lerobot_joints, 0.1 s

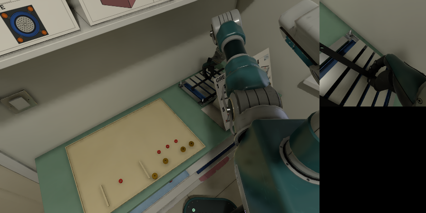R joints -11 101 -99 62 -115 -39 -91, 29 -755 919, -14 19 -97, 62 -75 -24, 6, tips 16 35 124, 25 56 125, 9 57 125, -10 43 56, -21 41 51. Torso joints 811. Base. Camera 259 112 1649, 8 -65 -76, -100 -4 -7
{"j1.pos": -10.7, "j2.pos": 101.2, "j3.pos": -99.1, "j4.pos": 62.3, "j5.pos": -115.1, "j6.pos": -38.7, "j7.pos": -90.9, "grip.pos": 7, "thumb_x.pos": 15.9, "thumb_y.pos": 35.1, "thumb_z.pos": 123.7, "index_x.pos": 24.8, "index_y.pos": 56.2, "index_z.pos": 124.7, "middle_x.pos": 8.8, "middle_y.pos": 57.0, "middle_z.pos": 125.1, "ring_x.pos": -9.9, "ring_y.pos": 43.2, "ring_z.pos": 55.6, "little_x.pos": -21.2, "little_y.pos": 41.3, "little_z.pos": 51.1, "t1.pos": 810.6, "forward.pos": 0.0, "left.pos": 0.0, "turn_left.pos": 0.0}

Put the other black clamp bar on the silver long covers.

{"j1.pos": -7.9, "j2.pos": 99.5, "j3.pos": -100.0, "j4.pos": 60.0, "j5.pos": -107.8, "j6.pos": -37.6, "j7.pos": -97.3, "grip.pos": 0, "thumb_x.pos": 18.9, "thumb_y.pos": 63.3, "thumb_z.pos": 111.1, "index_x.pos": 21.0, "index_y.pos": 42.3, "index_z.pos": 118.8, "middle_x.pos": 5.5, "middle_y.pos": 42.6, "middle_z.pos": 117.5, "ring_x.pos": -10.2, "ring_y.pos": 42.4, "ring_z.pos": 56.0, "little_x.pos": -20.9, "little_y.pos": 40.7, "little_z.pos": 51.6, "t1.pos": 810.6, "forward.pos": -0.1, "left.pos": 0.1, "turn_left.pos": 0.0}
